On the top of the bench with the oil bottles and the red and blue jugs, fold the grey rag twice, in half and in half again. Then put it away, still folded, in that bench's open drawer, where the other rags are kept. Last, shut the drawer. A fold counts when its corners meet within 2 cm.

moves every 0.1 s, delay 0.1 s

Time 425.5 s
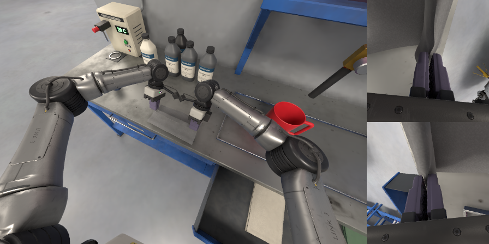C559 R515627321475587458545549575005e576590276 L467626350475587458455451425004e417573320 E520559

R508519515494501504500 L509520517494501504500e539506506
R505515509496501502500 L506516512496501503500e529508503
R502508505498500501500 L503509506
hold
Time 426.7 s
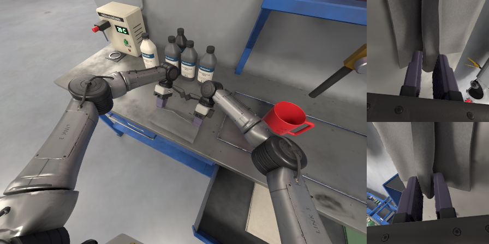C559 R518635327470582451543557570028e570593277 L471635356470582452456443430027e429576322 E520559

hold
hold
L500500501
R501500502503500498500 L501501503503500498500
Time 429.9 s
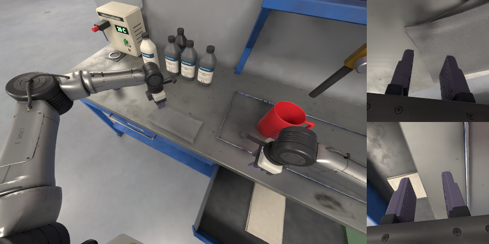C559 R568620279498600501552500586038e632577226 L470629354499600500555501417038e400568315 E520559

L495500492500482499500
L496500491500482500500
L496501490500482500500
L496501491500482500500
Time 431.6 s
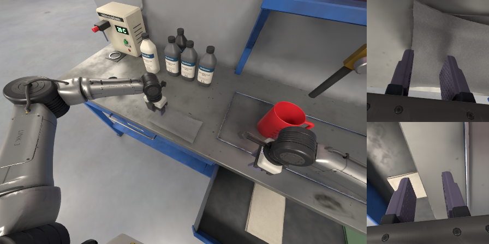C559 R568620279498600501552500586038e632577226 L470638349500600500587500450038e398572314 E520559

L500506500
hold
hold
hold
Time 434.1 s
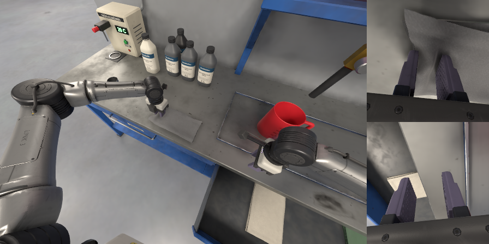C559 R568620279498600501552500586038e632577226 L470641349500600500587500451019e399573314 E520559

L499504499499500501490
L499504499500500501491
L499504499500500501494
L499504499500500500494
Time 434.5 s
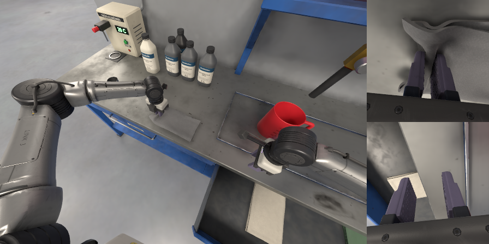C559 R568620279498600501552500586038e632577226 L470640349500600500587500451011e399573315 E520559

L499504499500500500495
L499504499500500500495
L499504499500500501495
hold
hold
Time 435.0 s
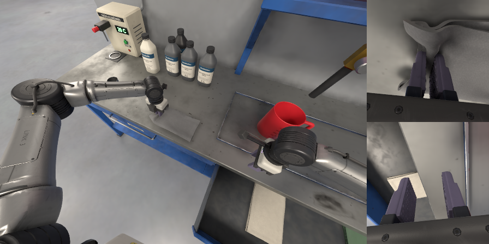C559 R568620279498600501552500586038e632577226 L470640349500600500587500451010e399573315 E520559

L502496497500499501500
L506486495501499502500
L512476493502500504500
L517469492503500505500
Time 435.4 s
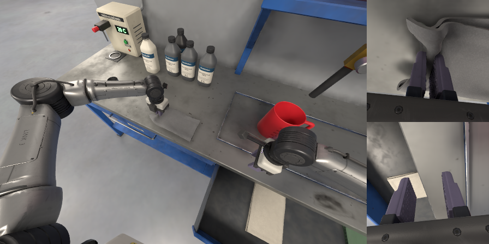C559 R568620279498600501552500586038e632577226 L471637348498600501588502452009e401571315 E520559

L521471491505500508500
L522477488506500512500
L525482486507499515500e541481511
L528485485508499516500e546481510
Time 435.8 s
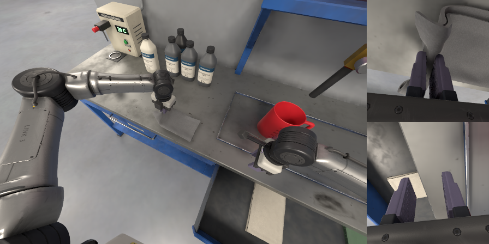C559 R568620279498600501552500586038e632577226 L480626344484598508586517453009e412564319 E520559

L529490485509499516500e549484508
L529495485508499516500
L529500485508499516500
L528506485508500516500
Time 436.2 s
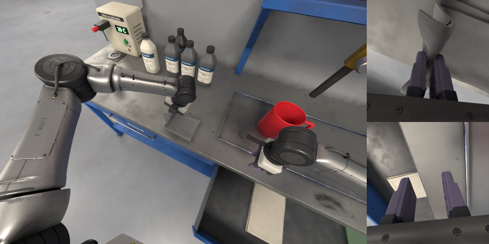C559 R568620279498600501552500586038e632577226 L492622337463591519580542458009e433559321 E520559

L527510486508500515500e557495497
L525513487508499515500e558493493
L523516488508499514500
L521520488507500513500e551507489
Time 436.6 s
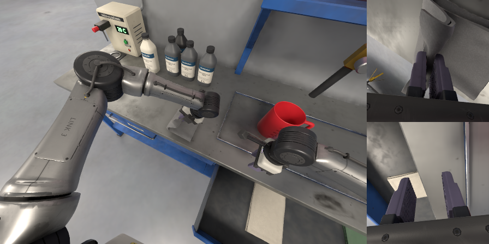C559 R568620279498600501552500586038e632577226 L503627332444578528569563465009e457559319 E520559

L516518490505500510500e542505489
L512513494504500508500e531503490
L506507498
hold
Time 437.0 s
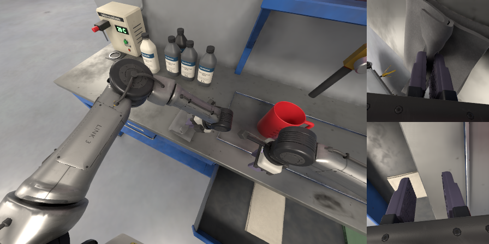C559 R568620279498600501552500586038e632577226 L509633328434567534560574470009e470561315 E520559

hold
hold
hold
L500500500500500500529
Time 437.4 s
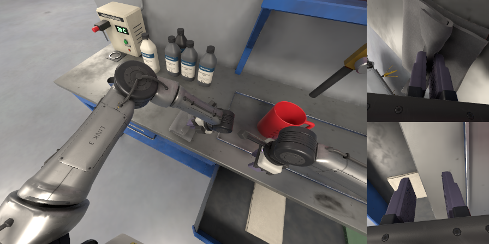C559 R568620279498600501552500586038e632577226 L509633328434567534560574470009e470560315 E520559

hold
hold
hold
hold
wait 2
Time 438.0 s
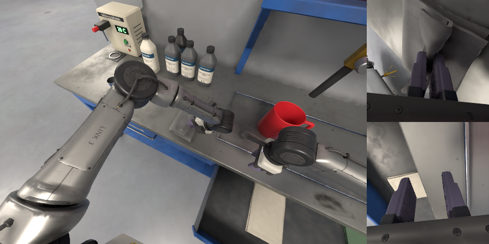C559 R568620279498600501552500586038e632577226 L509633328434567534560574469013e470560315 E520559

hold
hold
hold
L500500500499500499500
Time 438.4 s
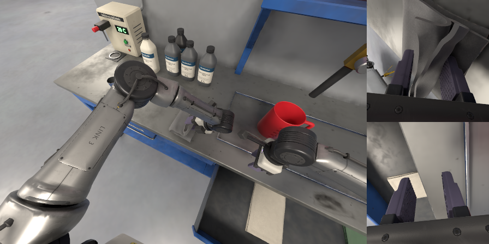C559 R568620279498600501552500586038e632577226 L509633328434567534560574470038e470560315 E520559

L502500499498500496500
L503500498496500493500
L505500497495501490500
L506501497493502487500
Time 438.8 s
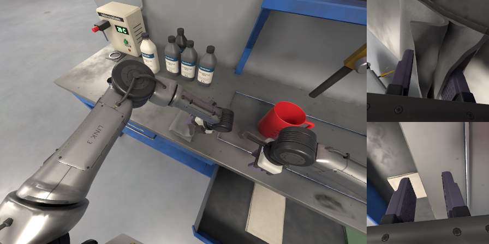C559 R568620279498600501552500586038e632577226 L510633328439573531564569467038e466560317 E520559

L507501496492502485500
L508501496492502485500
L509501495492501485500
L509501495492501484500
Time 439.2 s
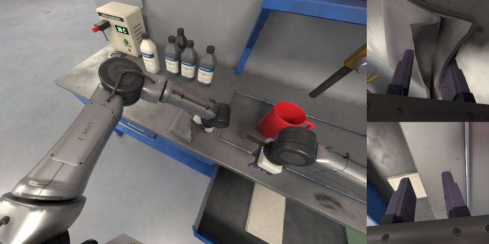C559 R568620279498600501552500586038e632577226 L513634326456587524576550458038e458561319 E520559

L509502495491500484500e479505505
L510503494491500484500e482506504
L512503493491500484500
L513502493492500485500
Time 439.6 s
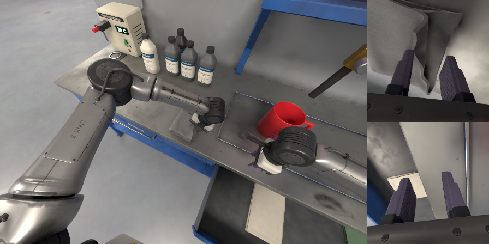C559 R568620279498600501552500586038e632577226 L517635324477597512584526453038e450564321 E520559

L514496492492500485500
L511490494492500486536
L496479503495500490500
L480474513497500495500
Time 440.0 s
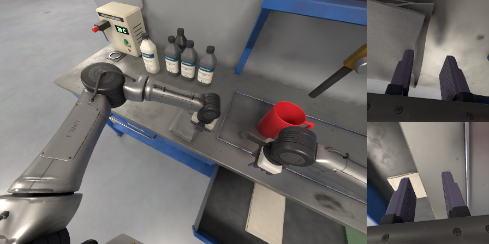C559 R568620279498600501552500586038e632577226 L522633321495600502587505451038e445566322 E520559

L469481519e466490500
L466494521e468495499
L470501517e471497498
L478501513
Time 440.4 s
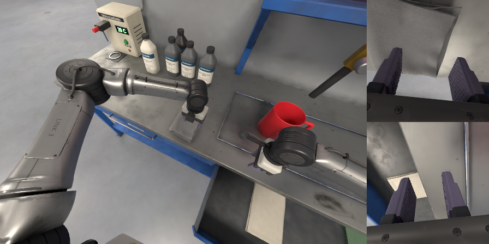C559 R568620279498600501552500586038e632577226 L510626329500600500587500451073e429563322 E520559

L489499507
hold
L500500500
hold
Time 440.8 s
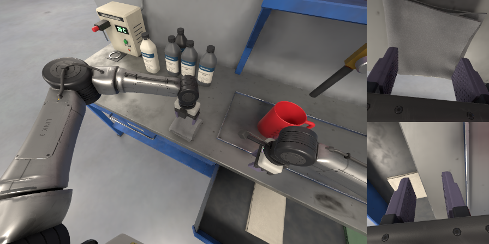C559 R568620279498600501552500586038e632577226 L506625331500600499587500451074e426562321 E520559

hold
L500502500
L500511500
L500521500
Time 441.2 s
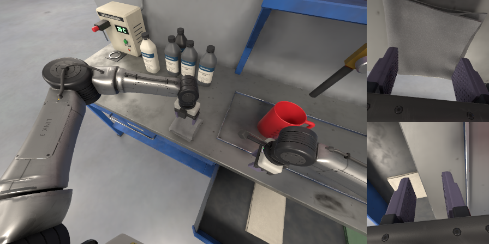C559 R568620279498600501552500586038e632577226 L506626331500600500587500451074e427563321 E520559

L500527500
L500526500
L500521500
L500515500
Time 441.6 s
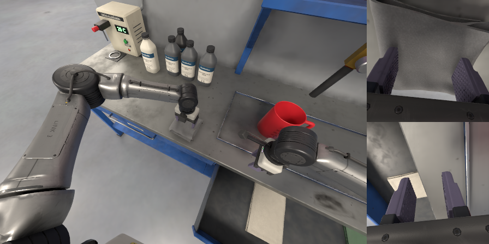C559 R568620279498600501552500586038e632577226 L506636331500600499587500451074e428569322 E520559

L500508500
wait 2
L500504499500500500490
L500504499500500500490
L500504499500500500490
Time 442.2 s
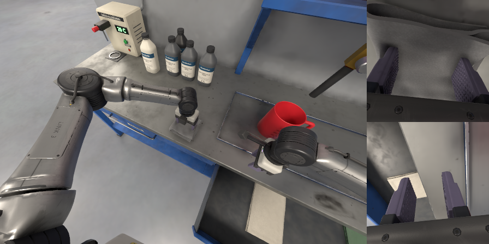C559 R568620279498600501552500586038e632577226 L506638331500600500587500451073e428570322 E520559

hold
hold
L499504499500500500490
L499504499500500500490
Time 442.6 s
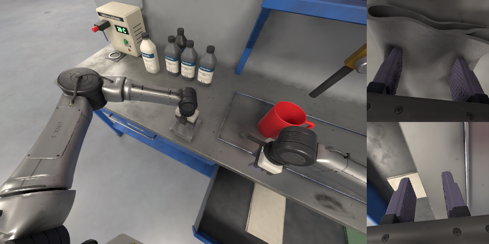C559 R568620279498600501552500586038e632577226 L506638331500600500587500451057e428570322 E520559

L499504499500500500490
L499504499499500500490
L499505499499500500490
L499505499500500501490
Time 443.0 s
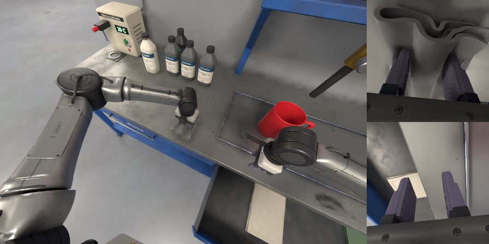C559 R568620279498600501552500586038e632577226 L506638331500600500587499451038e427570322 E520559

L499505499500500501490
L499505499500500500490
L499504499500500500490
L499505499500500500490
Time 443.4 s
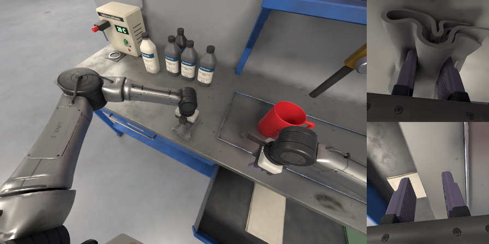C559 R568620279498600501552500586038e632577226 L506638332500600500587500452025e428570322 E520559

L499505498499500500490
L499505498499500500490
L499505499500500501490
L499506499500500501490
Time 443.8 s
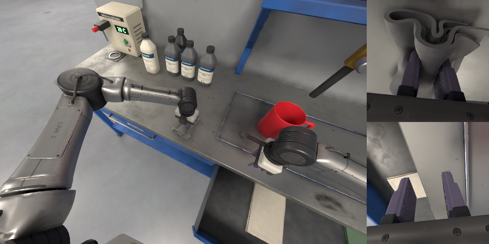C559 R568620279498600501552500586038e632577226 L506638331500600500587500451021e428570322 E520559

L499506499500500500490
hold
hold
L499495498
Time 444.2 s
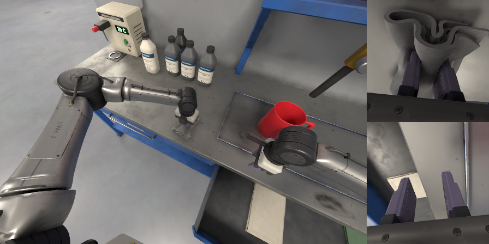C559 R568620279498600501552500586038e632577226 L506639331501600500587499451021e427570322 E520559

L500484498
L502471495
L505461492e501477499
L508459489
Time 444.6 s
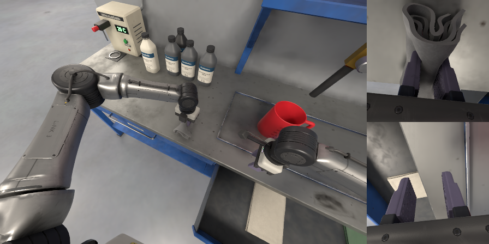C559 R568620279498600501552500586038e632576226 L507628330500600500587500451020e427565322 E520559

L509466488
L507480491
L503493496
hold
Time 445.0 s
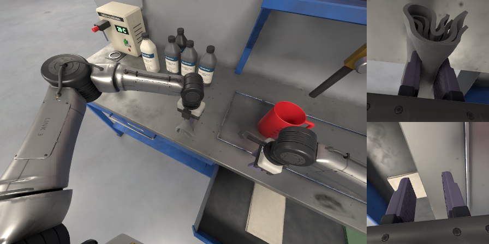C559 R568620279498600501552500586038e632577226 L509619326500600500587500451020e429560321 E520559

hold
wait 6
B500500498
B500500492
B500500481
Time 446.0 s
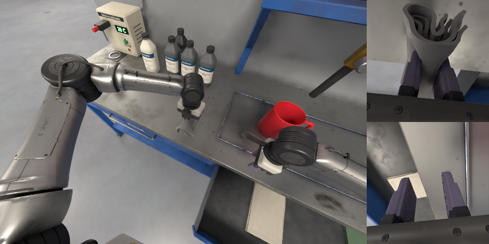C559 R568620279498600501552500586038e632577226 L509619326500600500587500451020e429560322 E520559

B500500468
B500500456
B500500446
B500500437
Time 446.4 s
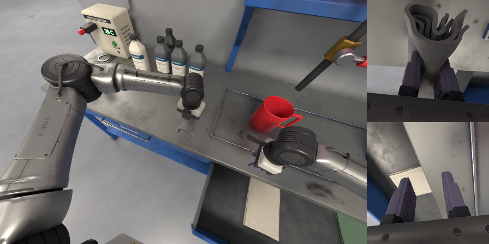C559 R568620279498600501552500586038e633577223 L509619326500600500587500452020e431560322 E520559

B500500430
B500500424
B500500421
B500500419
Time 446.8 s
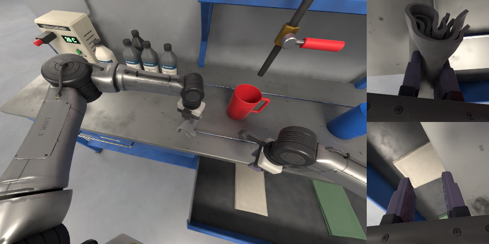C559 R568620279498600501552500586038e633577222 L509619326500600500588500452020e432560323 E520559

B500500418
B500500419
B500500424
B500500429
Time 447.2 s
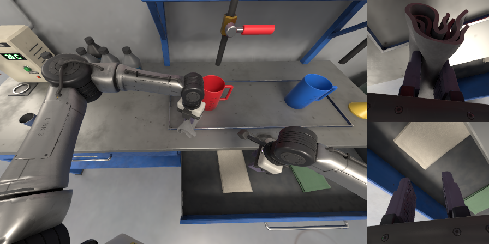C559 R568620279498600501552500586038e633577222 L509619326500600500588500452019e432560323 E520559

B500500436
L499500500500501500500 B500500444
B500500454
B500500466
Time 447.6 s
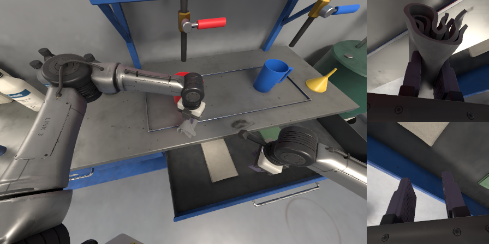C559 R568620279498600501552500586038e632577226 L509619326500600500588500452019e429560321 E520559

B500500477
B500500489
hold
hold
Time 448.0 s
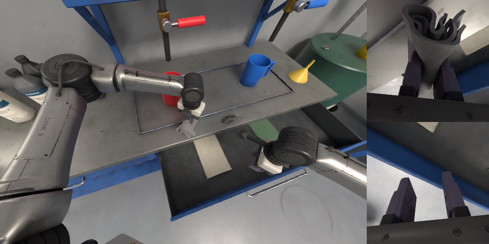C559 R568620279498600501552500586038e632577226 L509619326500600500588500452019e428560321 E520559

hold
hold
hold
hold
hold
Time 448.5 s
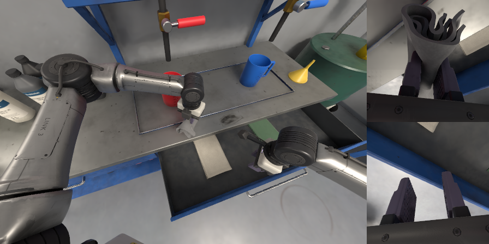C559 R568620279498600501552500586038e632577226 L509619326500600500588500452019e428560321 E520559

Re499510500
Re498520500
Re497526500
Re496527500
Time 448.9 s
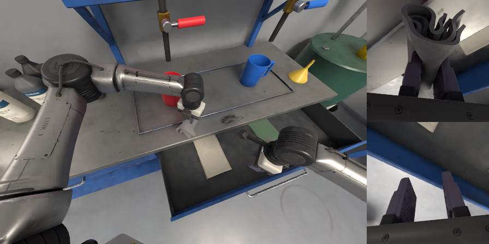C559 R569620279498600501552500586038e632583226 L509619326500600500588500452019e428560321 E520559

Re494527501
Re493528501
Re492529501
Re490530502
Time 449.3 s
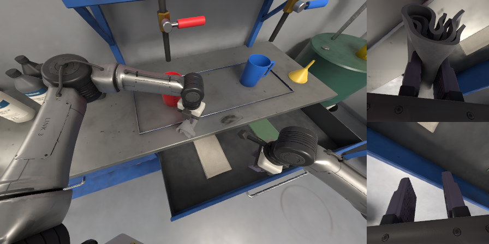C559 R569620279498600501552501586038e629595226 L509619326500600500588500452019e428560321 E520559

R504502498502499500462e494525495 L500500495500498500500
R513504495506496499500e503516481 L501501487500494500500
R524507491509493498500 L502502478500489500500
R531510488512492498500 L502502471500486500500
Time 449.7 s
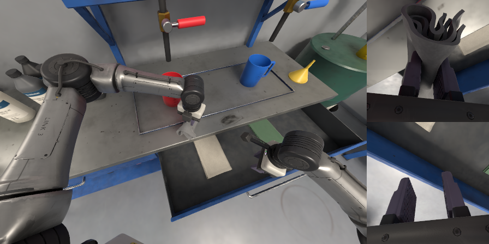C559 R573621277498600508547494588035e630602219 L509619321500600500591500460019e429559321 E520559

R535511488514491498500 L502502468500484500500
R537511487516490498500 L502503468500482500500
R538511487516489498500 L502503468499481500500
R538511486516489498500 L502503467499482500500
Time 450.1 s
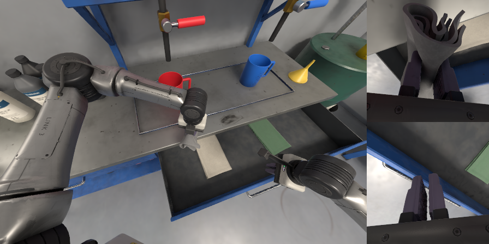C559 R588626272499596529534473590000e637596194 L510620308500600500599500483019e431559321 E520559

R538511486516489498500 L502504468499482500500e510496500
R537510486516490498500 L502506470500481500500
R535509487516490498500 L502508473500481500500
R532509489516489498500 L502511475500481500500
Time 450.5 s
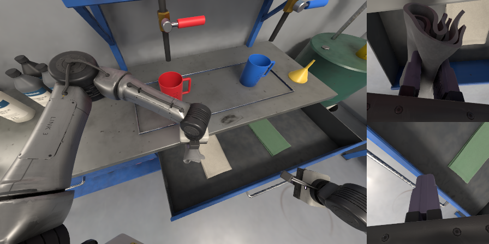C559 R604630266495587549519452586000e638579169 L511623295500600500600500509019e435559321 E520559

R528509491516489498500 L503515477500483500500
R524510492515490498500 L504521478500485500500
R523515493515490498500 L505531479499489500500
R524523493516490498500 L506541482
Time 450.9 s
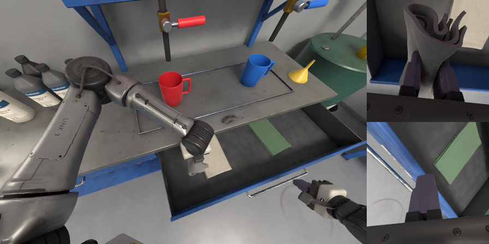C559 R614635263489574566504434575000e636567160 L512632286500600500596500529019e442564322 E520559

R520524494514491499500 L506539487500498500500
R511518496509495499500 L504526494
R504511500505497499500 L502514499e505506500
R500509502503498500500 L501510501
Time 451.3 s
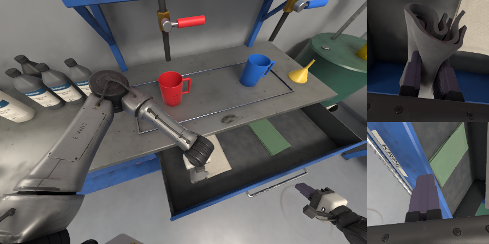C560 R620643261484565574497424565000e635567159 L514643283500600500595500530019e446572322 E520559

R501510501503498500500 L501510500
R502510500503498500500 L502510500
R501509500503498500500 L502510500
R501509501503498499500 L501510500500499500500
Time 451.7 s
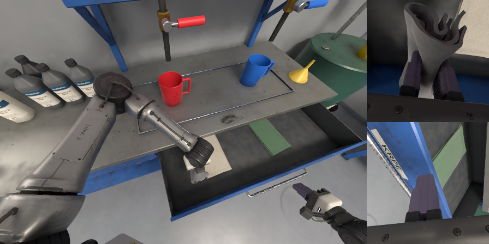C559 R620647261482561577495421561000e636570161 L515648283500600500595500530019e448575321 E520559

R503510502503499499500 L501510500
R503510502503498499500 L501511500
R501512501504497500500 L502514500
R500517501506495500500 L503523499
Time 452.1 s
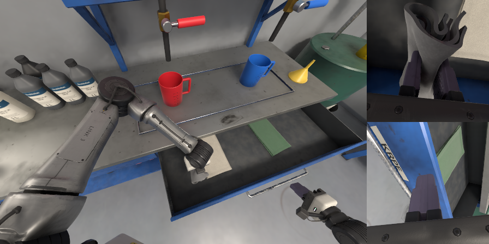C559 R621651262481558580492418557000e636573162 L515653283500600500595500530019e449578321 E520559

R499522502507494500500 L504532499
R499524502507493499500e497531500 L501537498e506522496
R499522503507494499500e493538492 L492539496e500522496
R500521501506496499500e492535491 L484538494
